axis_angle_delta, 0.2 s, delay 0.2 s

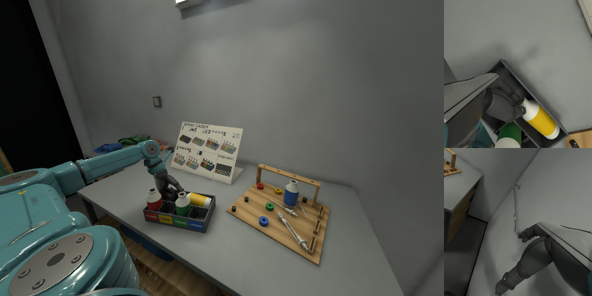R 333 -413 311, 0 0 -100, 100 0 0, 96, tips 15 -12 123, 21 106 124, 4 106 125. L 330 574 62, 59 -60 -54, 38 -39 84, 0, tips 14 -40 123, 19 -51 125, 6 -44 68. Base. Head 55 21. Camera 178 77 453, 53 77 -35, 82 -57 0

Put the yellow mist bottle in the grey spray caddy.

right position: 0.0 0.0 0.0; thumb: 0.0 0.0 0.0; index: 0.0 0.0 0.0; middle: 0.0 0.0 0.0
left position: -0.5 0.3 3.3; rotation: 0.87 0.49 -0.09 16.1; thumb: 0.5 -1.4 -0.5; index: 0.1 1.4 -0.6; middle: 0.0 0.0 -0.3
base: 0.0 0.0 0.0
head: -0.1 0.0
